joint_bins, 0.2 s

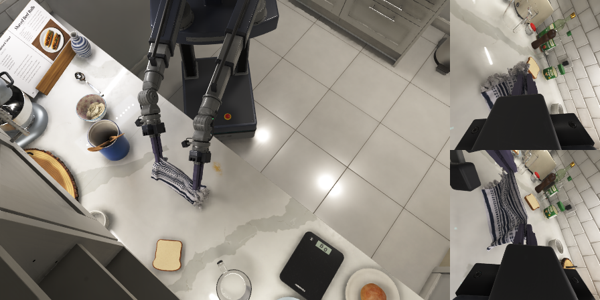R joints 14 42 43 34 -31 -81, 734 -272 127, 90 7 -43, 35 -71 61, 4. L joints -23 123 127 -21 -27 84, 858 -134 129, 88 -20 -43, 25 -57 78, 8. Torso joints 652. Camera 1161 -50 1343, -34 3 -94, 9 100 0

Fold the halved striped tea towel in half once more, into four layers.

124 130 130 111 148 138 20 134 132 132 187 145 83 22 128
